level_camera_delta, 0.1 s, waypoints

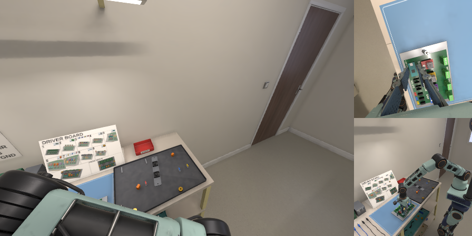R -513 690 169, 0 100 1, -43 -1 90, 28. Base. Camera 742, 0 51 86, 100 0 0

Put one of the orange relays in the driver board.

R503474502500500500499 B500500500
